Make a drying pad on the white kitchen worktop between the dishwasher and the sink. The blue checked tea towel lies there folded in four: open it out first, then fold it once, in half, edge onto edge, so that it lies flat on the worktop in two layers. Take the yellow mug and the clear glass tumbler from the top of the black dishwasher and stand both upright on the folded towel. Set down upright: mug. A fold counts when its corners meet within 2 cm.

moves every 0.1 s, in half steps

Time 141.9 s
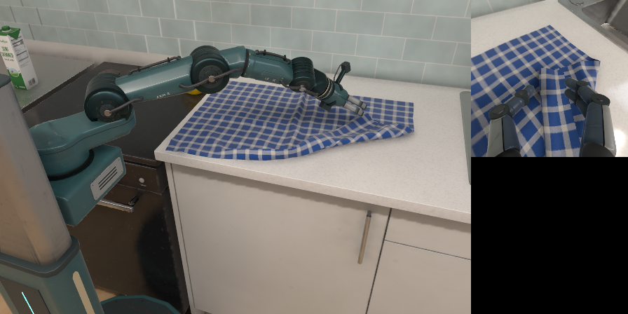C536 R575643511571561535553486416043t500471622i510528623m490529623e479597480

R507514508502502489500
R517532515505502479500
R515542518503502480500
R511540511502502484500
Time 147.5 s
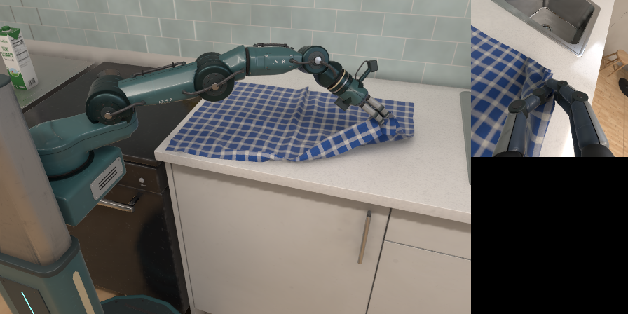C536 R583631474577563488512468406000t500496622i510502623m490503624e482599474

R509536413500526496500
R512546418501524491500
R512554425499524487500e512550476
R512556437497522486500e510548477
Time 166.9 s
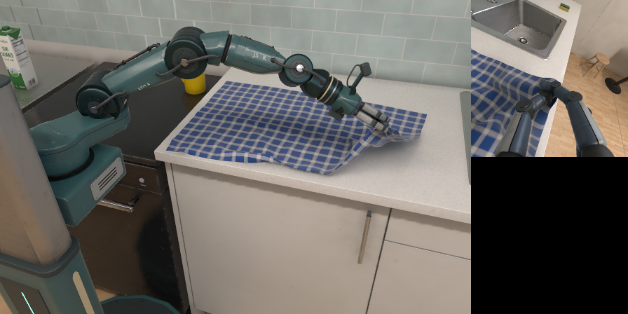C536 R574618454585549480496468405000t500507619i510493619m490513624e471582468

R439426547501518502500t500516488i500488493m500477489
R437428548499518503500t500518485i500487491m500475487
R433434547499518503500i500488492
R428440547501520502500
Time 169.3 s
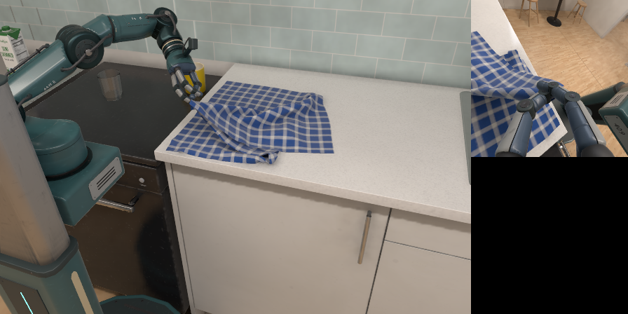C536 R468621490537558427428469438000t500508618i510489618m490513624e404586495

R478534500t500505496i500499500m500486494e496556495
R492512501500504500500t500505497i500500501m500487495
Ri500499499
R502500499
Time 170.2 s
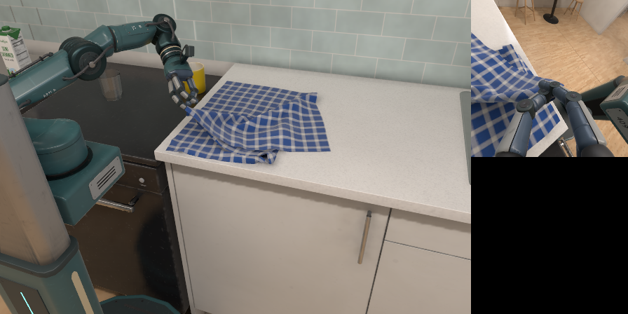C536 R466624491535558426426469441000t500508618i510492619m490513624e404593494

hold
hold
hold
R492512501499492513500
R482522503497484525500
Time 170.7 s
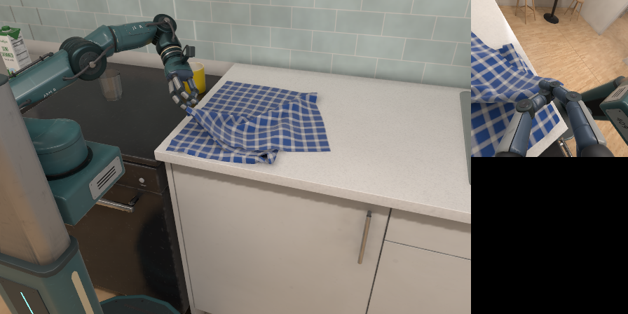C536 R465625491535559427428467439000t500508618i510492619m490513624e403593494

R475526503494482530500
R474530506496482529500e490488497
R471538507496484527500e486484497
R465548509497484525500e485480501
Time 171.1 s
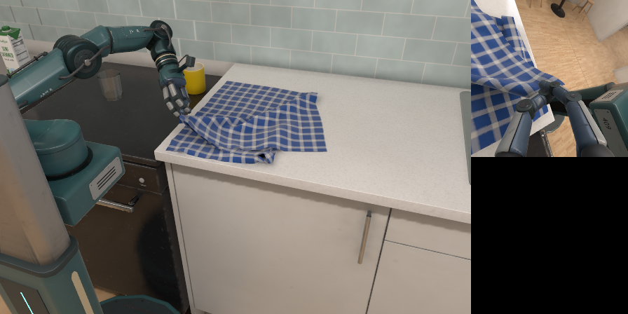C536 R460632492531563429445451432000t500508618i510492619m490513624e401591493

R461554511497486520500e485482506
R459558511500490517500t500506496i500497498m500485494e486486508
R464558512501492513500t500509494i500495497m500483493e491492514
R473556508499494509500t500511492i500493495m500481491e493494516
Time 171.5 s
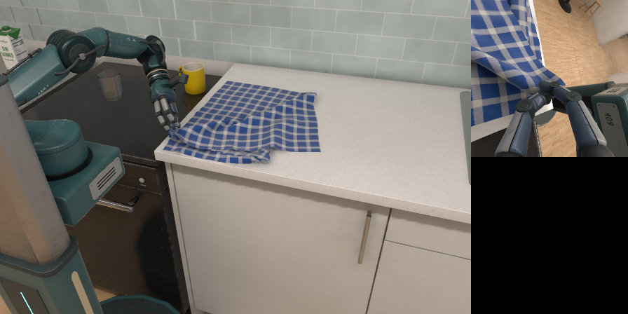C536 R451644495529566430458444429000t500508618i510491619m490513624e398588494

R484546504t500513490i500491494m500479490e500498517
R492534501t500508495i500496498m500484493e503502514
R498518501t500505497i500499500m500487495e500498506
hold
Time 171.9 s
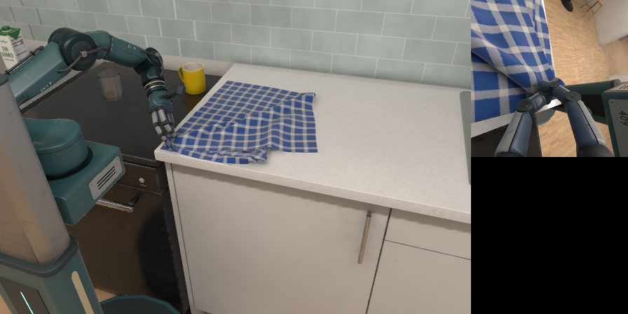C536 R448652496529566430460442429000t500508618i510491619m490513624e398588497

hold
R501500497501500502500
hold
hold
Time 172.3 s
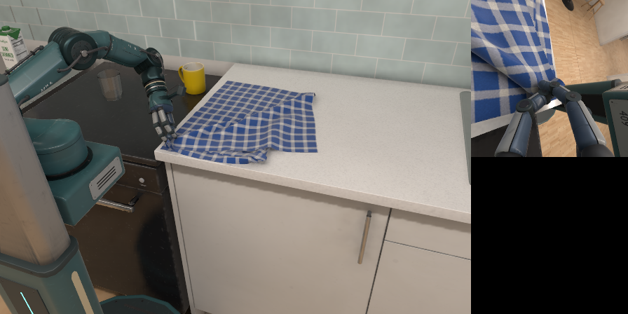C536 R448652496528566431460443429000t500508618i510492619m490513624e398588497

Ri500499499
Rt500498499i500506501m500492496
Rt500483503i500519503m500501498
Rt500476504i500522503m500507499
Rt500473505i500527505m500509500
Rt500477504m500508500
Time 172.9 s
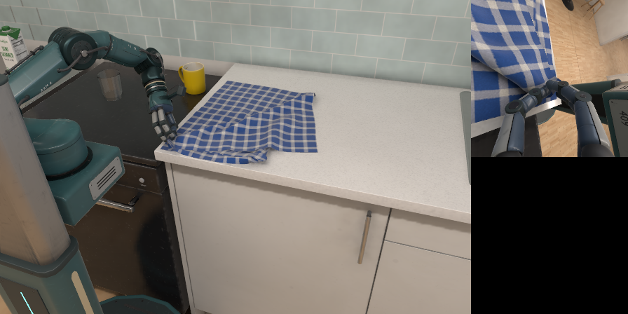C536 R448652496528566431460442429000t500495619i510502619m490516623e398588497

Rt500488501m500504500
Rm500501500
Rt500497500
hold
R502496499500498500500
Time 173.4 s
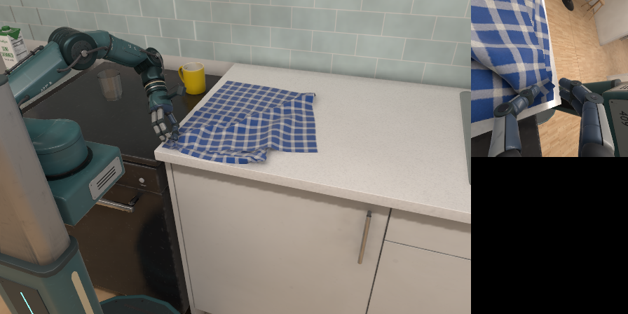C536 R448652496528566431460443429027t500478622i510520623m490521623e398588497

R503470501504492505500
R507442502508484510500t500498501e486444480
R529434497512478515500t500500501e497430480
R554442494515474516500t500501500e509442479
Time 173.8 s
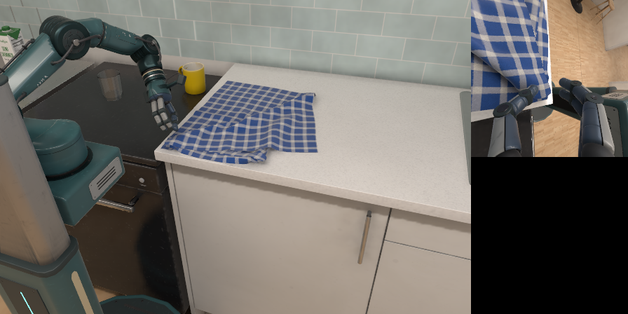C536 R451642496531572438472444422029t500476623i510520623m490521623e397578494

R580466491515474518500e527470481
R596486487513474518500e543494488
R604496486513472517500t500501500e550506491
R606498485515470516500
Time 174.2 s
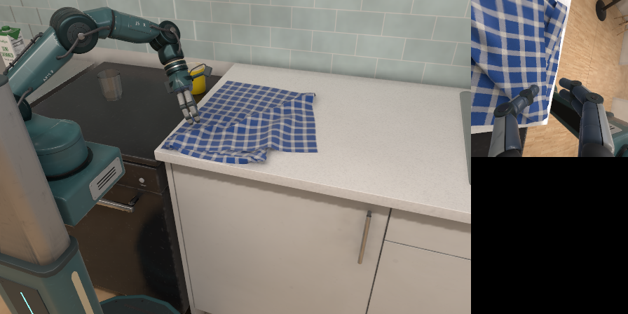C536 R467638495532581450492450414028t500478622i510520623m490521623e406575491

R606498485515472518500
R606498485515472518500
R606500487517472515500
R606500485517472515500
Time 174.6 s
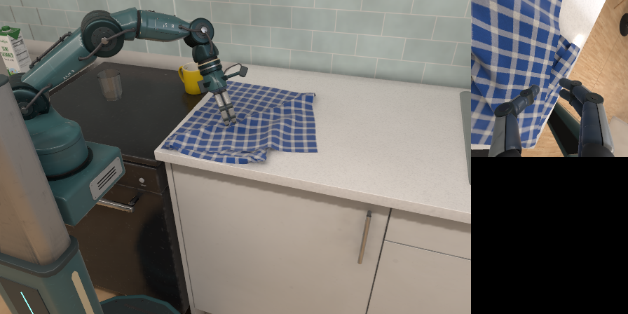C536 R492637492529590467519461410027t500478622i510520623m490521623e422578492

R606500485517472515500
R606498485515470518500
R606498485515470518500
R606500485517472517500
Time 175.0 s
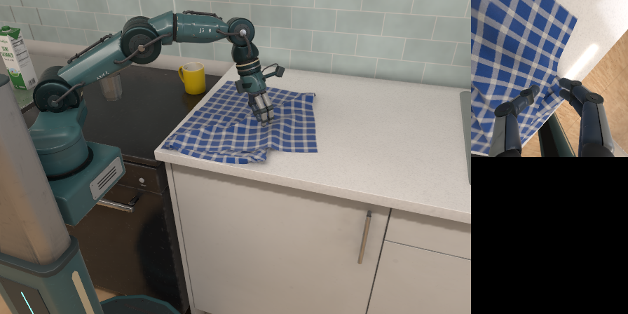C536 R514637490522596482542474413027t500478622i510520623m490521623e445583490

R599500485517474515500
R592500488514476514500
R579506489513478512500
R563518491512482510500
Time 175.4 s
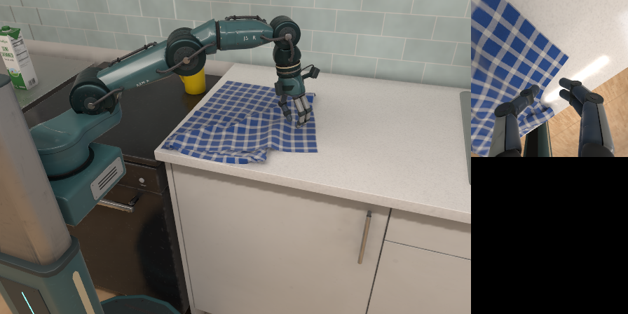C536 R534638487513599495558488420027t500478622i510520623m490521623e469588483

R549526494509486507500
R526534496506492504500
R508538499
R497526503
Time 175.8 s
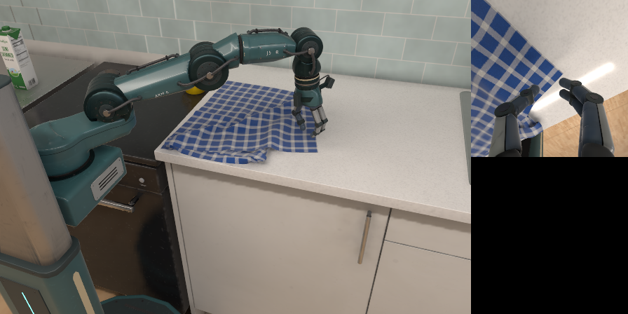C536 R541645486510600500564494423027t500478622i510520623m490521623e479594477

R496508501500500500500
hold
hold
hold
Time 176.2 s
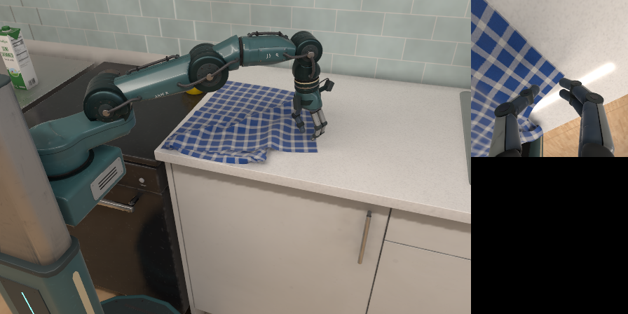C536 R541646486509600500564494423027t500478622i510520623m490521623e479595477

hold
R494498500
R492498501
hold
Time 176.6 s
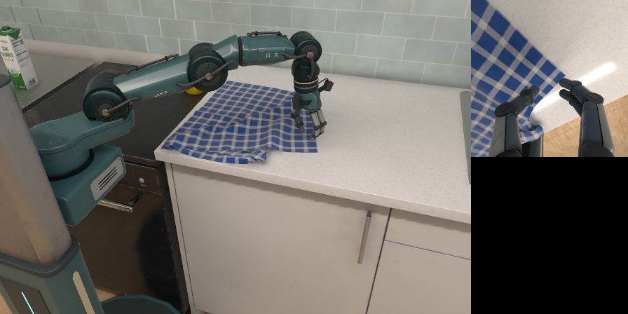C536 R540646487509600500564494423027t500478622i510520623m490521623e478594478

R496496500
hold
hold
R495516504498500501500
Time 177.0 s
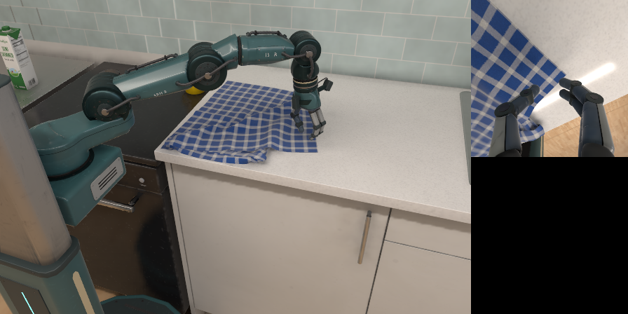C536 R540646487509600500564494423027t500478622i510520623m490521623e478594478

R492532507499498503500e501522508
R492536507499498503500
R495534504
R496526501498500501500
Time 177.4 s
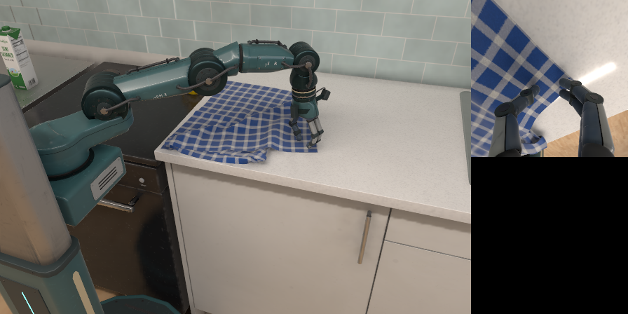C536 R539653488508600499565494424027t500478622i510520623m490521623e478598479

R497518499
R497508499
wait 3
Rt500498501
R499504498500500500500
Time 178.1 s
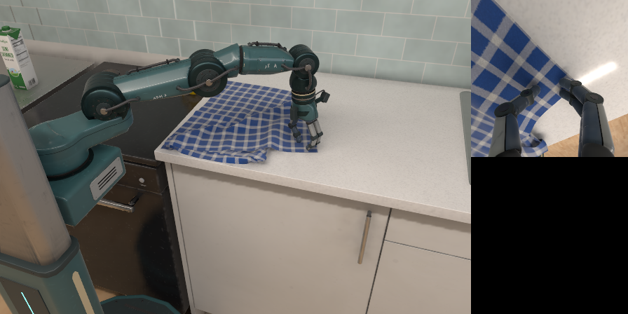C536 R539655488508600499565494424026t500479622i510520623m490521623e478599480

hold
Rt500498501
Rt500503501i500495500m500496500
Rt500504501m500495500
Rt500504500i500494500m500495500
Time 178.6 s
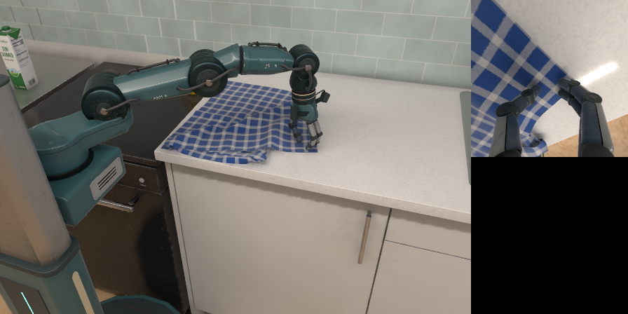C536 R539655489507600499565494424022t500481622i510517623m490518623e478599479

Rt500505500i500494500m500495500
Rt500505500i500494500m500495500
Ri500494500m500495500
Rt500504501i500494500m500495500
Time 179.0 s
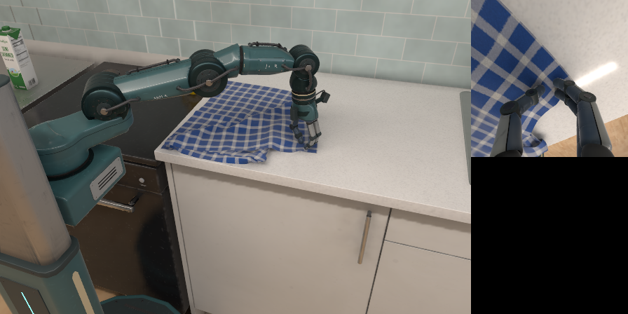C536 R539655488507600499565494424010t500487622i510511624m490513623e478599479

Rt500504501i500494500m500495500
Rt500504501i500494500m500495500
Rt500504500i500494499m500495500
Rt500505500i500494499m500495500
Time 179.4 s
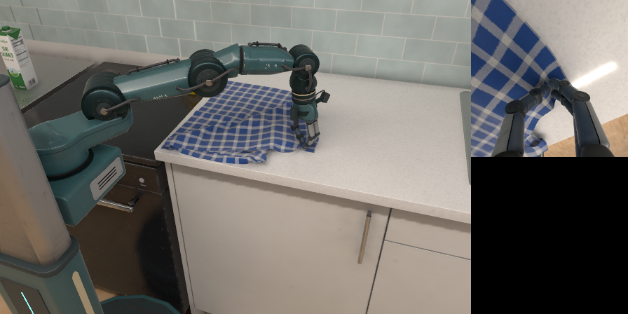C536 R539655488508600499565494424000t500492622i510504624m490507623e478599479

Rt500505500i500494500m500495500
R497504499t500504500i500496500m500495500
Rt500505500m500495500
Rt500502500m500499500
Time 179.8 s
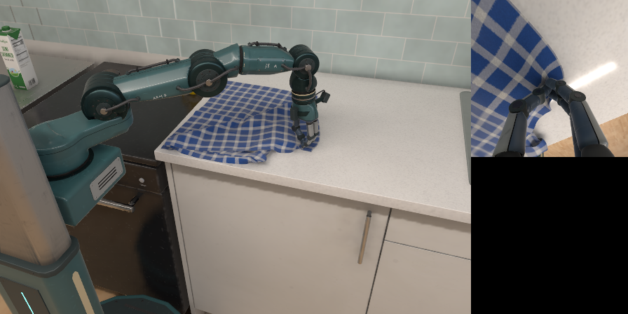C536 R539655488508600498565494424000t500496623i510501624m490503623e478599480

Rt500512494i500489495m500491496
Rt500521486i500481489m500483490
Rt500527480i500476485m500479487
Rt500524482i500479486
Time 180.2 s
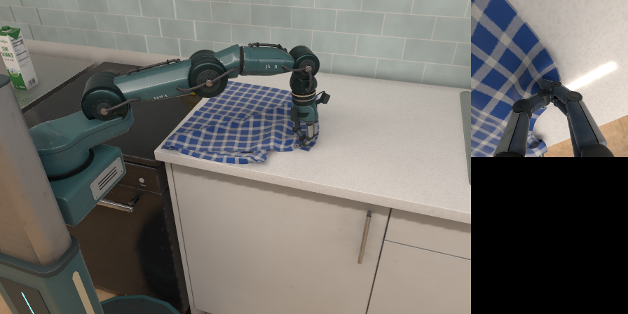C536 R539656488507600498565494424000t500504619i510494620m490496620e478599480

Rt500518486i500484489m500486491
Rt500513490i500489493m500490494
Ri500490493m500490494
Rm500489493
Rt500511492m500489493
hold
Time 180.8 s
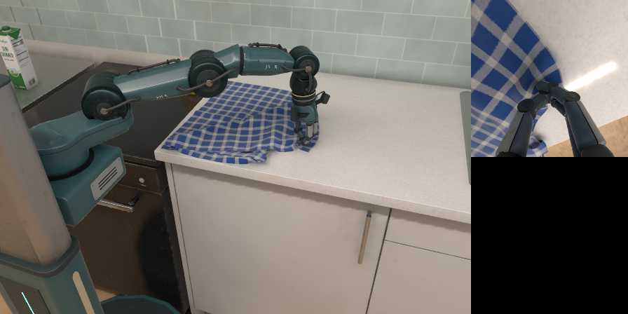C536 R539656488507600498565494424000t500511615i510489618m490491618e478599480

Rt500511492
R499498496
hold
R497498499t500512491
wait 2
Rt500512490
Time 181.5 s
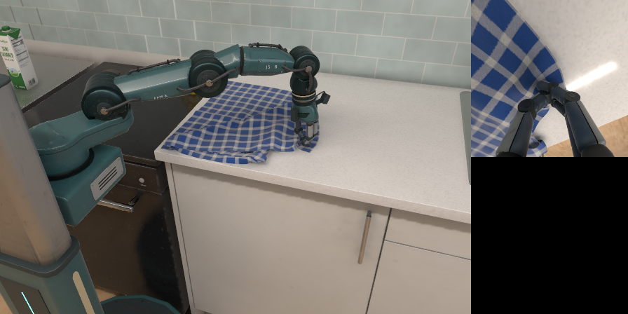C536 R539656488507600498565494424000t500511616i510489618m490491618e478599479

hold
Rt500511491
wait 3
R497486499
R497474499
R497468499
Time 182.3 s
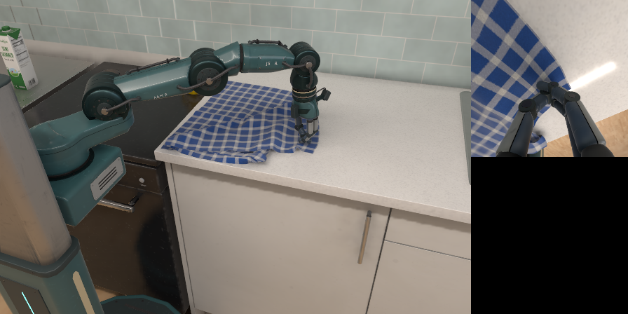C536 R539652488508600498565494424000t500512615i510489618m490491618e478598479

R497470499
R497480499
hold
Rt500485507i500514506m500511506
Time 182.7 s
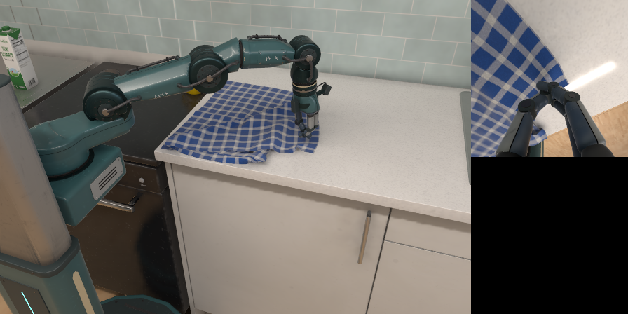C536 R540649488508600498565494424000t500511615i510489618m490492618e478596479

R497498499i500514505m500512505
hold
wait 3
Rt500487506i500510504m500509504
Rt500481506i500517504m500516504
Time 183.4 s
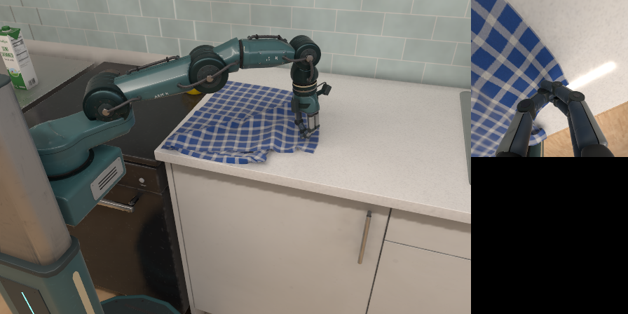C536 R540649488507600498565494424000t500508616i510495619m490496620e478596479

Rt500473506i500524504m500521503
Rt500470506i500527504m500524503
Rt500473506
Rt500484502i500514501m500515502
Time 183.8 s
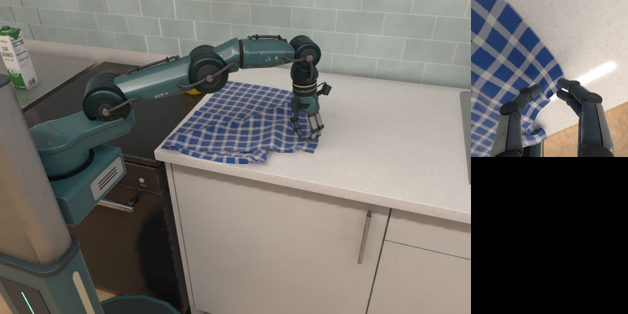C536 R540649488507600498565494424025t500479624i510520623m490518623e478596479

Rt500494499
Ri500503500
Rm500502500
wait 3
R493508498501500502500
